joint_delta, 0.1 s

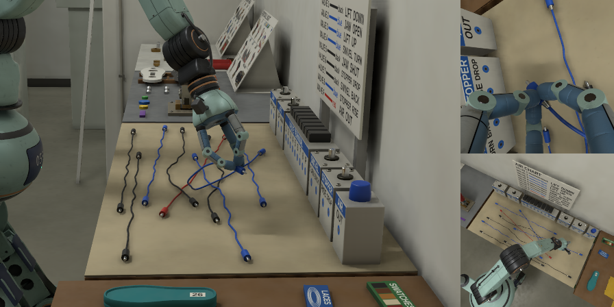R joints 27 34 106 -84 8 -78, 511 -326 910, 39 -41 -83, -57 60 -56, 2, tips 0 -5 140, 11 2 143, -11 2 143. Torso joints 280. Base. Camera 401 -1763 1344, 7 96 -28, 100 -6 2

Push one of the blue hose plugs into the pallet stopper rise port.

R510529465513450432498t500506497i479493487m521493487 B500500500
